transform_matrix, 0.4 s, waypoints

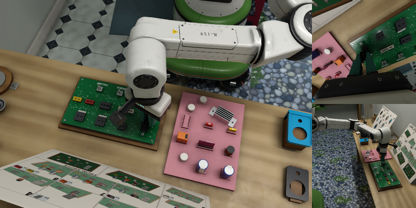R 813 -172 849, 0 0 -100, -41 -91 0, 15. Camera 1109 -104 1499, -46 -8 -89, -15 99 -1
matrix: 0.911 -0.412 0.003 0.813 -0.412 -0.911 0.000 -0.172 0.003 -0.001 -1.000 0.849; gripper: 0.015

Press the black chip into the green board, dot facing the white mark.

matrix: 0.995 -0.103 0.005 0.816 -0.103 -0.995 -0.001 -0.183 0.005 0.000 -1.000 0.841; gripper: 0.000
